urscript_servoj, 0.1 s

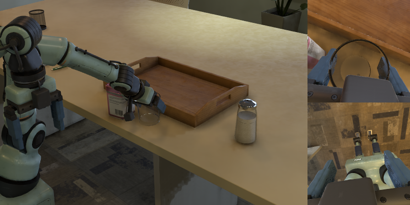R joints -66 26 -26 58 -8 107 38, 294 42 245, 0 0 -100, 0 -100 0, 94. L joints 110 -30 50 125 -31 28 75, 129 550 53, -17 66 -73, 97 24 -1, 82. Torso joints 311. Camera 1078 -377 747, -63 63 -46, 72 70 -3
servoj([-1.1563, 0.4621, -0.4605, 1.0047, -0.1457, 1.8588, 0.6712]) # right
rq_move(0) # right
servoj([1.9215, -0.5261, 0.8713, 2.1778, -0.5353, 0.4909, 1.3097]) # left
rq_move(32) # left
set_torso([0.311])

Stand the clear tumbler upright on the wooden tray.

servoj([1.9086, -0.5267, 0.8587, 2.1734, -0.5310, 0.4985, 1.3018]) # left
rq_move(49) # left
